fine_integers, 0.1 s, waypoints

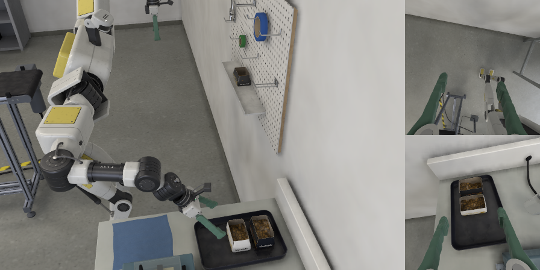R 519 -736 135, 64 1 -77, 2 -100 0, 124. L 394 371 405, 0 0 -100, 0 -100 0, 124. Camera 370 -1596 1152, 10 80 -59, 99 -15 -3
51888,-73555,13459,-29469,-230,-10668,12370,39438,37110,40473,31414,-4,10,12400

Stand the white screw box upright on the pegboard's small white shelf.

52878,-73708,11459,-29506,-197,-10719,12370,39441,37147,40457,31416,-1,2,12400
